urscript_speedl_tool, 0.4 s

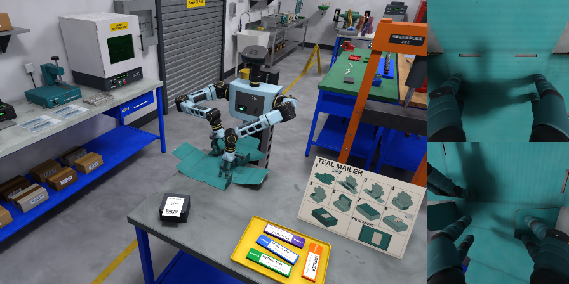R 81 891 1416, 31 93 -18, -80 36 47, 85, tips 19 -51 131, 19 51 131, -19 50 131, -19 -51 131. L 107 935 1264, 0 100 0, -51 0 -86, 112, tips 19 66 131, 19 -67 131, -19 -67 131, -19 66 131. Base. Camera 950, 1 51 86, 100 -2 0

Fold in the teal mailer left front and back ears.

speedl(in_tool([0.112, 0.081, -0.142, -0.28, 0.11, -0.03]), a=5) # right
rq_move(62) # right
set_thumb([0.000, 0.000, 0.000]) # right
set_index([0.000, 0.000, 0.000]) # right
set_middle([0.000, 0.000, 0.000]) # right
set_ring([0.000, 0.000, 0.000]) # right
speedl(in_tool([0.000, 0.000, 0.000, 0.00, 0.00, 0.00]), a=5) # left
rq_move(0) # left
set_thumb([0.000, 0.000, 0.000]) # left
set_index([0.000, 0.005, 0.004]) # left
set_middle([0.000, 0.003, 0.001]) # left
set_ring([0.000, 0.000, 0.000]) # left
set_base([0.000, 0.000, 0.000])
